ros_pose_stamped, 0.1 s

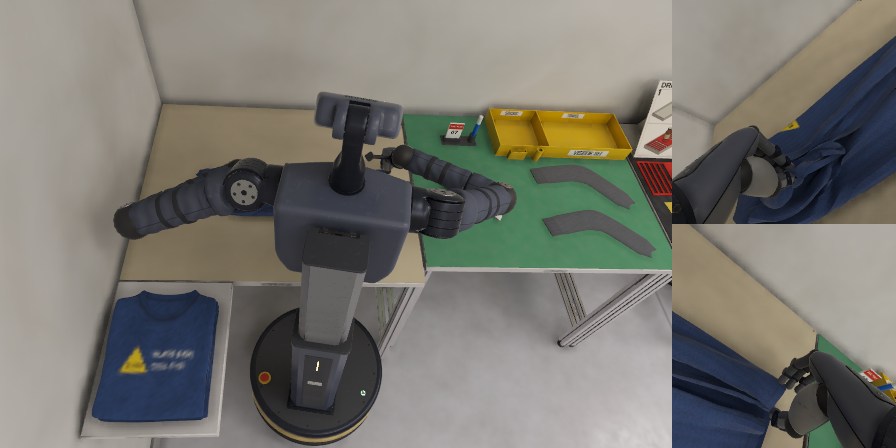R 514 -133 69, 0 1 -100, 99 16 1, 35, tips 15 22 124, 21 72 125, 4 72 126, -13 72 122, -28 74 109. L 337 308 83, -3 0 -100, -99 -16 3, 0, tips 14 -38 125, 21 -52 126, 3 -51 125, -13 -47 122, -28 -49 110. Base. Camera -618 9 1338, 57 0 -82, 12 -99 9
right_pose: {position: {x: 0.5141, y: -0.1329, z: 0.0692}, orientation: {x: 0.649, y: 0.760, z: 0.003, w: 0.000}}
right_gripper: {position: 0.0351}
right_thumb: {thumb_x: 0.0148, thumb_y: 0.0219, thumb_z: 0.1242}
right_index: {index_x: 0.0207, index_y: 0.0722, index_z: 0.1254}
right_middle: {middle_x: 0.0041, middle_y: 0.0720, middle_z: 0.1255}
right_ring: {ring_x: -0.0129, ring_y: 0.0722, ring_z: 0.1217}
right_little: {little_x: -0.0279, little_y: 0.0743, little_z: 0.1094}
left_pose: {position: {x: 0.3374, y: 0.3079, z: 0.0829}, orientation: {x: 0.760, y: -0.649, z: -0.012, w: 0.012}}
left_gripper: {position: 0.0000}
left_thumb: {thumb_x: 0.0142, thumb_y: -0.0383, thumb_z: 0.1253}
left_index: {index_x: 0.0211, index_y: -0.0517, index_z: 0.1260}
left_middle: {middle_x: 0.0033, middle_y: -0.0506, middle_z: 0.1253}
left_ring: {ring_x: -0.0126, ring_y: -0.0472, ring_z: 0.1219}
left_little: {little_x: -0.0280, little_y: -0.0488, little_z: 0.1096}
base: {forward: 0.0000, left: 0.0000, turn_left: 0.000}

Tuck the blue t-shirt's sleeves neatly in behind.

right_pose: {position: {x: 0.5141, y: -0.1328, z: 0.0692}, orientation: {x: 0.649, y: 0.761, z: 0.003, w: 0.000}}
right_gripper: {position: 0.0353}
right_thumb: {thumb_x: 0.0150, thumb_y: 0.0223, thumb_z: 0.1243}
right_index: {index_x: 0.0206, index_y: 0.0714, index_z: 0.1254}
right_ring: {ring_x: -0.0128, ring_y: 0.0720, ring_z: 0.1217}
right_little: {little_x: -0.0279, little_y: 0.0745, little_z: 0.1094}
left_pose: {position: {x: 0.3389, y: 0.3083, z: 0.0838}, orientation: {x: 0.760, y: -0.649, z: -0.012, w: 0.012}}
left_thumb: {thumb_x: 0.0170, thumb_y: -0.0598, thumb_z: 0.1173}
left_index: {index_x: 0.0194, index_y: -0.0389, index_z: 0.1211}
left_middle: {middle_x: 0.0040, middle_y: -0.0456, middle_z: 0.1227}
left_ring: {ring_x: -0.0126, ring_y: -0.0476, ring_z: 0.1216}
base: {forward: -0.0001, left: 0.0000, turn_left: 0.000}
